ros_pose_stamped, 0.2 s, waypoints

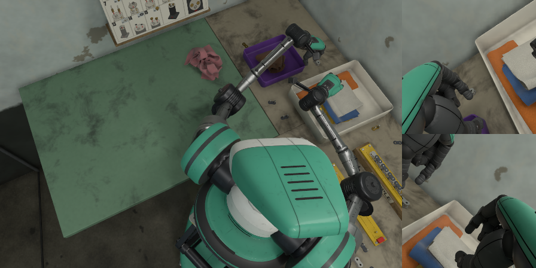R 631 113 961, 45 -2 -89, 89 -3 45, 16, tips 15 25 124, 15 69 125, 6 43 75, -10 40 66, -21 39 60. L 682 230 968, 2 -9 -100, -95 32 -5, 17, tips 15 -24 124, 15 -69 125, 7 -44 74, -10 -40 66, -21 -39 59. Base. Camera -191 -3 2042, 27 28 -92, 71 -71 0
right_pose: {position: {x: 0.6309, y: 0.1128, z: 0.9607}, orientation: {x: 0.699, y: 0.676, z: 0.162, w: 0.168}}
right_gripper: {position: 0.0162}
right_thumb: {thumb_x: 0.0146, thumb_y: 0.0249, thumb_z: 0.1241}
right_index: {index_x: 0.0154, index_y: 0.0690, index_z: 0.1251}
right_middle: {middle_x: 0.0062, middle_y: 0.0433, middle_z: 0.0747}
right_ring: {ring_x: -0.0103, ring_y: 0.0399, ring_z: 0.0661}
right_little: {little_x: -0.0210, little_y: 0.0388, little_z: 0.0598}
left_pose: {position: {x: 0.6823, y: 0.2299, z: 0.9680}, orientation: {x: 0.583, y: -0.811, z: 0.045, w: 0.018}}
left_gripper: {position: 0.0174}
left_thumb: {thumb_x: 0.0153, thumb_y: -0.0239, thumb_z: 0.1239}
left_index: {index_x: 0.0154, index_y: -0.0689, index_z: 0.1251}
left_middle: {middle_x: 0.0065, middle_y: -0.0436, middle_z: 0.0741}
left_ring: {ring_x: -0.0098, ring_y: -0.0403, ring_z: 0.0659}
left_little: {little_x: -0.0212, little_y: -0.0387, little_z: 0.0592}
base: {forward: 0.0000, left: 0.0000, turn_left: 0.000}

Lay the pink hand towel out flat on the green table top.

right_pose: {position: {x: 0.6312, y: 0.1132, z: 0.9606}, orientation: {x: 0.699, y: 0.676, z: 0.162, w: 0.168}}
right_gripper: {position: 0.0164}
right_thumb: {thumb_x: 0.0148, thumb_y: 0.0247, thumb_z: 0.1242}
right_index: {index_x: 0.0153, index_y: 0.0692, index_z: 0.1251}
right_middle: {middle_x: 0.0062, middle_y: 0.0432, middle_z: 0.0747}
right_ring: {ring_x: -0.0103, ring_y: 0.0399, ring_z: 0.0659}
right_little: {little_x: -0.0207, little_y: 0.0388, little_z: 0.0598}
left_pose: {position: {x: 0.6825, y: 0.2305, z: 0.9676}, orientation: {x: 0.583, y: -0.811, z: 0.045, w: 0.018}}
left_gripper: {position: 0.0170}
left_thumb: {thumb_x: 0.0152, thumb_y: -0.0239, thumb_z: 0.1239}
left_index: {index_x: 0.0153, index_y: -0.0690, index_z: 0.1251}
left_middle: {middle_x: 0.0065, middle_y: -0.0434, middle_z: 0.0736}
left_ring: {ring_x: -0.0098, ring_y: -0.0399, ring_z: 0.0663}
left_little: {little_x: -0.0211, little_y: -0.0387, little_z: 0.0593}
base: {forward: -0.0035, left: -0.0005, turn_left: 0.101}
